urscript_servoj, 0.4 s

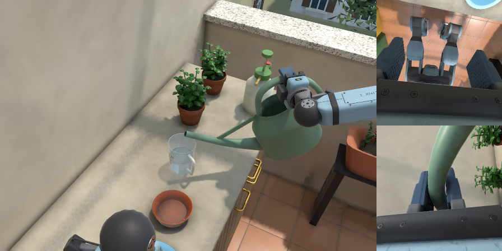R joints 30 115 -41 129 7 -77 13, 438 -693 403, 57 -82 1, -10 -8 -99, 20. L joints 90 18 -68 102 -85 112 -96, 510 32 366, 0 0 -100, 0 -100 0, 94. Torso joints 304. Camera 345 221 986, 30 -67 -68, -90 -44 5
servoj([0.5275, 2.0131, -0.7178, 2.2435, 0.1305, -1.3483, 0.2207]) # right
rq_move(201) # right
servoj([1.5747, 0.3218, -1.1834, 1.7778, -1.4830, 1.9497, -1.6678]) # left
rq_move(0) # left
set_torso([0.304])

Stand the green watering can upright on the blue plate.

servoj([0.5815, 2.0211, -0.7092, 2.3037, 0.1068, -1.1989, 0.2629]) # right
rq_move(255) # right
servoj([1.5738, 0.3239, -1.1832, 1.7810, -1.4835, 1.9490, -1.6671]) # left
